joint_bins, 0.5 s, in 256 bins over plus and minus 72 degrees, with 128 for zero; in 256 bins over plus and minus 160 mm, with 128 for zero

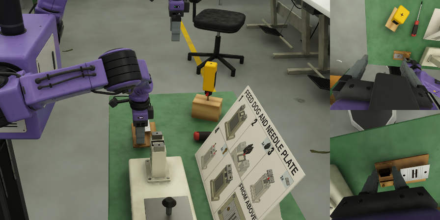R joints 104 -7 57 91 89 66 -115, 387 94 31, 0 0 -100, -9 100 0, 40. L joints 161 -2 -12 92 29 -83 11, 510 315 332, 0 0 -100, 0 -100 0, 94. Torso joints 730. Base. Camera 424 -1017 812, 4 85 -52, 100 -3 2

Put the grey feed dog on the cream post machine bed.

128 128 128 128 128 128 128 94 128 128 128 128 128 128 128 255 128 128 128 128
